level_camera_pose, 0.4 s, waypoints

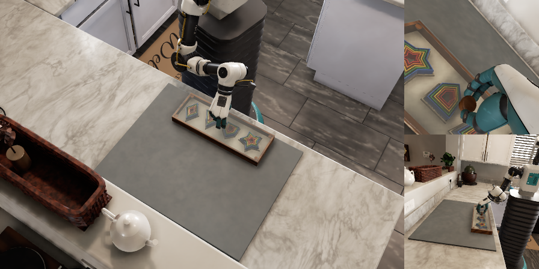R 97 1568 1039, 1 100 -1, -30 -1 -95, 21, tips 15 29 124, 24 64 126, 5 65 125, -10 42 56, -22 41 51. Base. Camera 1642, 0 85 53, 100 -1 0
R524892510501600499470499405021t500500500i500500500m500500500r500500500l500500500 B500500500

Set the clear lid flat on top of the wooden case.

R524891510501600499470499405044t500486500i500514500m500514500r500499502l500499502
